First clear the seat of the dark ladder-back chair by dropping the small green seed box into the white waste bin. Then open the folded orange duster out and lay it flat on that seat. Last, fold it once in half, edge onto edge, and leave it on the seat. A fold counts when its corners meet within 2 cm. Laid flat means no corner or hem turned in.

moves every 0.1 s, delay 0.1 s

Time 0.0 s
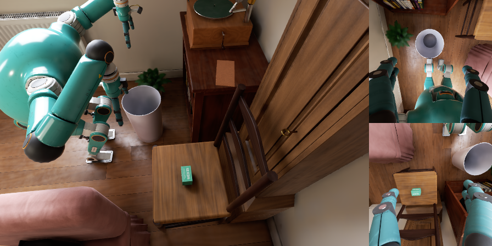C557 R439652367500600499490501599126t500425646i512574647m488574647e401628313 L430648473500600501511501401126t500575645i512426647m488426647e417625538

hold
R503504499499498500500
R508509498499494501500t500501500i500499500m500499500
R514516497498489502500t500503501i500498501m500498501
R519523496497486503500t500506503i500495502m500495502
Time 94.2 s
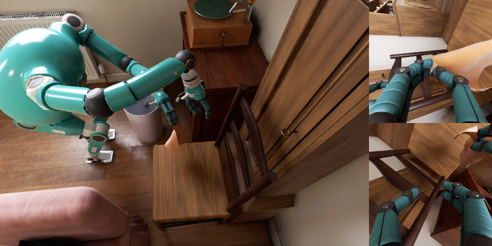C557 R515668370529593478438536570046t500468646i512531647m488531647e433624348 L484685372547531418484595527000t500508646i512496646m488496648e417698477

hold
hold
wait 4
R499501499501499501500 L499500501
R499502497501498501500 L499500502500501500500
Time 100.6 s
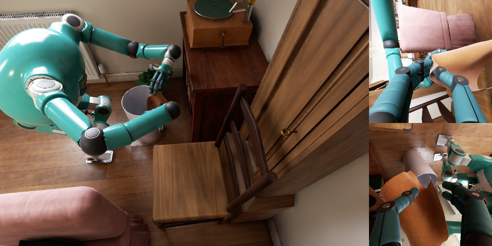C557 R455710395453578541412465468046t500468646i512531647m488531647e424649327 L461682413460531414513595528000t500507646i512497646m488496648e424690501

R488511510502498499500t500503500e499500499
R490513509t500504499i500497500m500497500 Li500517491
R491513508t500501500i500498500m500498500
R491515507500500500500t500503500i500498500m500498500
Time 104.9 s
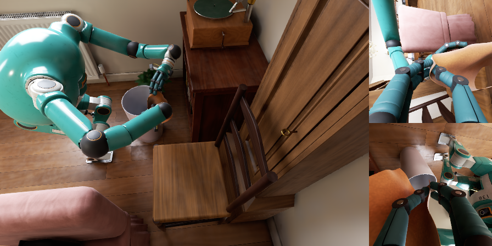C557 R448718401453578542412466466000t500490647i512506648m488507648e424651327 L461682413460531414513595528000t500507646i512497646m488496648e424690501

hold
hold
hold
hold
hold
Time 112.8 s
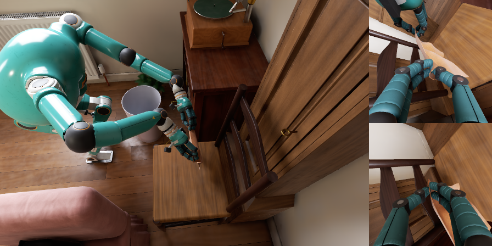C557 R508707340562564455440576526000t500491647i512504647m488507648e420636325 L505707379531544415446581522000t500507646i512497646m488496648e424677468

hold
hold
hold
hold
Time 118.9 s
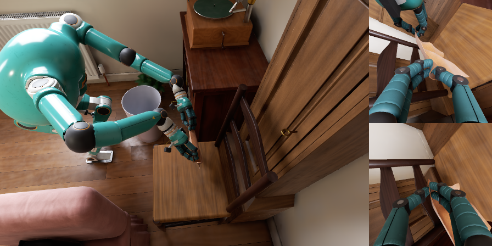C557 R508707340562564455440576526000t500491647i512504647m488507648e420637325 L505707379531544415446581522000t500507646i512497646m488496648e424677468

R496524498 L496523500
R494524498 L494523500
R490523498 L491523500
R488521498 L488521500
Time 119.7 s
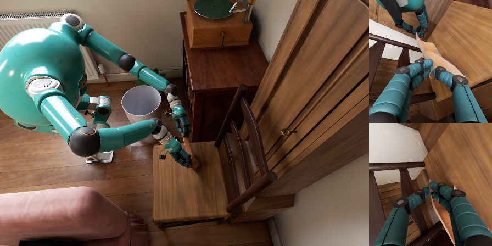C557 R499725339562564455440576526000t500491647i512504647m488507649e420643323 L497724378531544415446581522000t500507646i512497646m488496648e418694473

R476518496 L474518498e490524518
R475520496 L475518498
R475521496 L475519498
R475522496 L475521498
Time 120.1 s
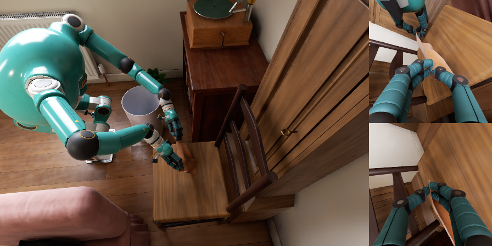C557 R489733338562564455440576526000t500492647i512504647m488507649e418645321 L486731376531544415446581522000t500507646i512497646m488496648e414703479

R476523496 L476522498
R477524496 L476522498
R477524496 L476522498501500500500
R478522496 L477521498
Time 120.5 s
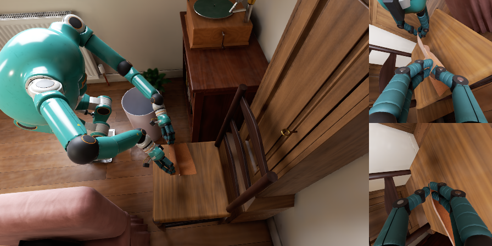C557 R479743337562565455440576526000t500492647i512504647m488507649e417650320 L476741375531544415446581523000t500507646i512497646m488496648e407711482

R479520497 L479519498
R480519497 L480518498
R480518497 L480516498
R481517497e502509502 L480516498
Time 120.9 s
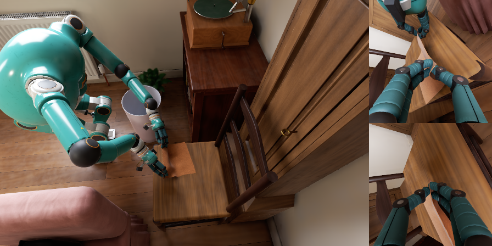C557 R470751335562565455440576526000t500492647i512504647m488507649e417654320 L467749374531544416446581523000t500507646i512497646m488496648e401717483

R483515497 L483514499
R487512498 L487512500500500500500
R492508498 L493506500
hold
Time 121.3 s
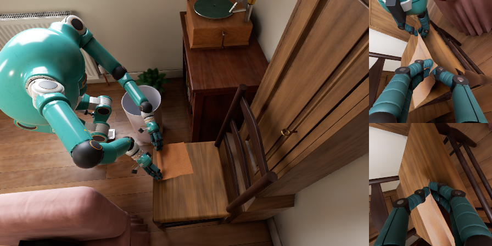C557 R463757335562565455440576527000t500492647i512504647m488507649e418657320 L461754374531544416446581523000t500507646i512497646m488496648e397720483

hold
hold
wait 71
L497501499
L493502498
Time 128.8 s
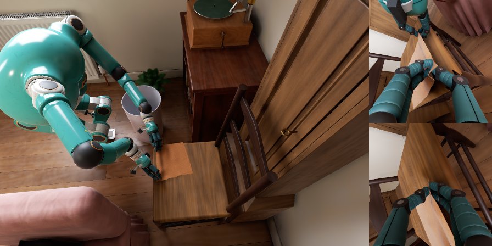C557 R463757335562565455440576526000t500492647i512504647m488507649e417657320 L460754373531544416446581523000t500507646i512497646m488496648e397720483

R500501499 L491502497
R500501498 L491502496
L491502496
R501501499 L491501497
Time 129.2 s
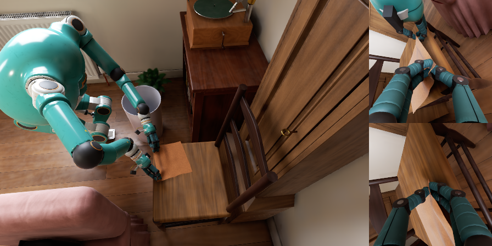C557 R463757334562565455440576527000t500492647i512504647m488507649e417657320 L456755372531544416446581523000t500507646i512497646m488496648e394722482

hold
hold
L500501500
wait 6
R501499499m500477488 L501499500
R502497498t500520488i500487492m500484491 L502498500t500482490i500511494m500516491
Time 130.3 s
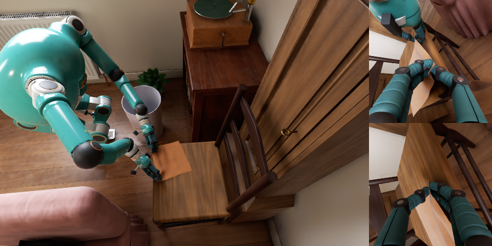C557 R463757334562565455440575527000t500492647i512504647m488507648e417657320 L455755371531544416446581523000t500507646i512497646m488496648e393722482

R503496498t500504495i500501497m500498496 L502497499t500498496i500497498m500500496
R503497498t500491499i500512500m500509498 L502497499t500510499i500487500m500488498
R502498499t500489499i500514500m500511498 Lt500513500i500485501m500487499
Rt500487501i500514501m500512500 L500498501t500514501i500486501m500486499
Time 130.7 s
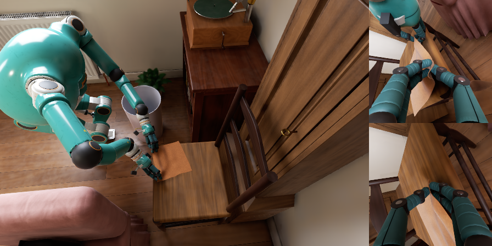C557 R464756333561565455440575527004t500489645i512509646m488510646e417656319 L456754371531544416446581523003t500511644i512491645m488491646e394722482

R497499500t500494500i500507500m500506500 L498499503t500507501i500493501m500493500
R494500500i500502500 L496501505i500498500m500498500
R489501499t500501500m500503501 L493501508i500501500
R486501498 L490501511t500503501
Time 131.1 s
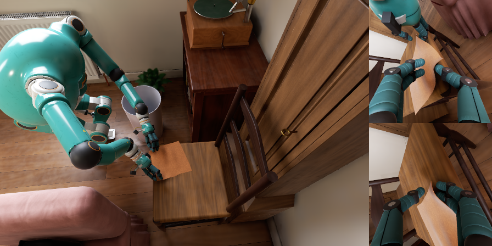C557 R463756333562565455440576527021t500480645i512519646m488517646e416656319 L454754372531544415446581523020t500518644i512481646m488481646e392724484

R484501498499500500500 L488500513t500503501
R484500498 L489500512t500501500
R486500498m500503501 L490500510t500499500
R490500499m500500501 L492499508
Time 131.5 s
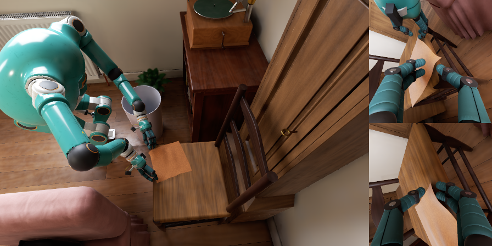C557 R456756333561564455440576526021t500481645i512518646m488519647e414656317 L450754378531544416446581523022t500520645i512482646m488482646e388727489

R494501500m500499500 L496500505
R498500500
hold
hold
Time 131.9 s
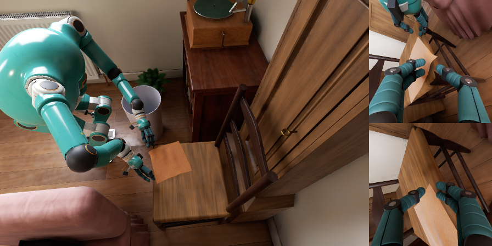C557 R454756332561564454440576526021t500481645i512518646m488519647e413657317 L448754379531544415446581523020t500519645i512482646m488482646e387728491

R505492505 L496499505503499498500t500501500i500498500m500499500
R511484511t500498500i500501500m500501500 L492498511505499496500t500504500i500495500m500496500
R518479519501500499500e508488506 L487496518508498494500
R525479525t500496500i500504500m500504500 L484495522510497492500t500504500m500496500
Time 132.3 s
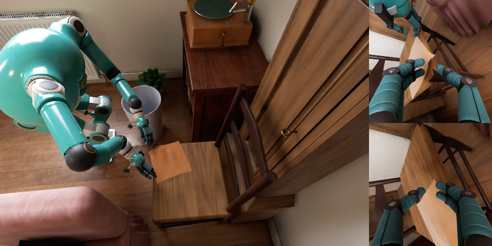C557 R458750337562564455441576527022t500480645i512519646m488519647e415654318 L445753384534548419450582528026t500522645i512479646m488479646e382730493

R531486531502499499500t500494500i500506500m500506500 L482494525511497491500t500505500i500495500m500495500
R533495534503498498500t500496500i500504500m500504500 L482495526511497491500
R535500536504498498500t500492500i500509500m500509500 L483495525511497492500t500506500i500494500m500494500
R535500536504498498500t500497500i500504500m500504500 L484495522510497492500t500504500i500496500
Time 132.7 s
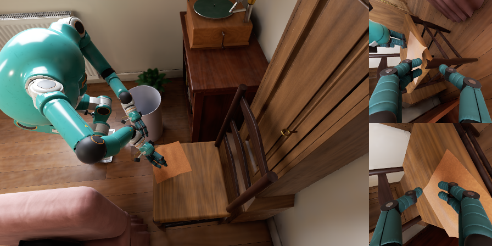C557 R472747351564564459442576528033t500474645i512524647m488525647e423655325 L438751395544555429460583539036t500527645i512474646m488474646e371734498

R534499534503498498500t500490500i500510500m500510500 L487496517508497494500t500504500i500496500m500496500
R530501530503498498500t500497500i500503500m500503500e518505523 L492498511506498496500
R522504522t500492500i500508500m500508500 L496499505
R514506514502499499500i500505500m500505500 L499500502501500499500m500499500
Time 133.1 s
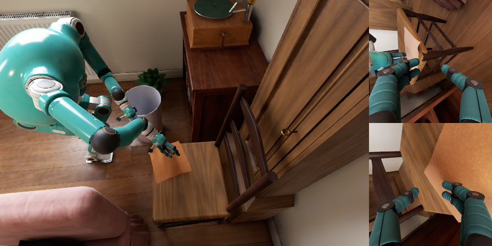C557 R485747363567564462443577530047t500467646i512531647m488532647e431657335 L434750400550558435464582545043t500531645i512470647m488471647e366736500

R506509507
R502511503
R501512501
R500511500
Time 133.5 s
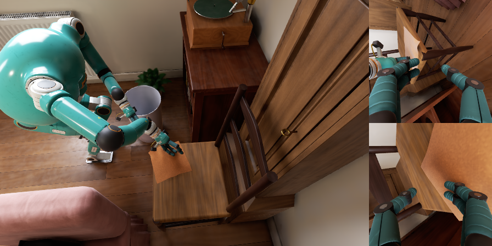C557 R487752365567564464443577530055t500463645i512535647m488536647e432660337 L434750400550557436465582545044t500531645i512470647m488470647e366736501

R499507500
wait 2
R500502499
R501503499i500502500
R502503498500502500500m500502500
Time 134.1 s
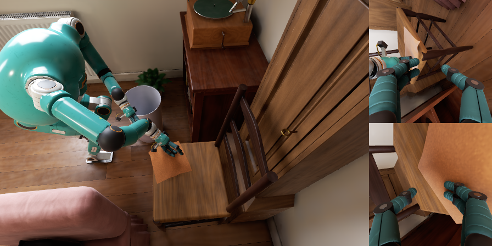C557 R487753365567564464443577530054t500463645i512534646m488534647e432662338 L434750400550557435465582545044t500531645i512470647m488470647e366736500

R504503496500504500500
R507503494500506500500m500503500
R508503492500508500500i500504501
R509503491499509500500m500504500
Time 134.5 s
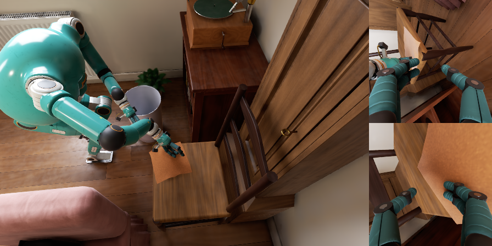C557 R489753363564565459446576535054t500463646i512534646m488534646e433662339 L434750400550557435465582545044t500531645i512470647m488470647e366736500

R510503491499510500500i500505501
R510503491499510500500m500504500
R509503491500509499500m500504500
R508503492500508499500i500506501
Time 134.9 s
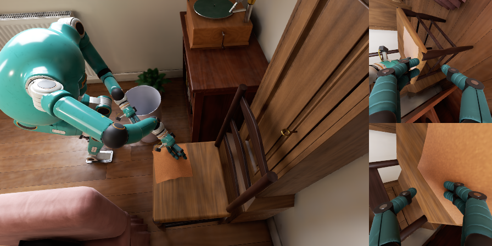C557 R493753360558565450451576542054t500463646i512534646m488535646e434663342 L434750400550557435465582545044t500531645i512470647m488470647e366736500

R506503492499507500500m500504501
R505503494499505500500m500504501
R503503496500503500500i500506501
Rm500504501
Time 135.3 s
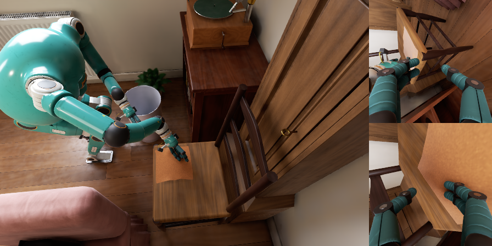C557 R495753358554565446454576546055t500463646i512535647m488535646e435664343 L434750400550557435465582545044t500531645i512470647m488470647e366736500

Ri500507500
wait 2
R500495499m500505501
R500485499e500488497
R497477498499499499500i500502500m500501500
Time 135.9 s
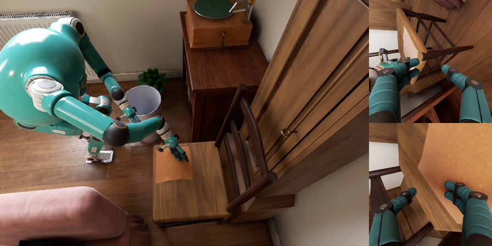C557 R495752357554565446454576546059t500463646i512539647m488539647e435662342 L434750400550557435465582545044t500531645i512470647m488470647e366736500

R491474497499498499500i500497500m500497499
R481473493500495500500i500495500
R472471489500492500500
R467471488500491500500
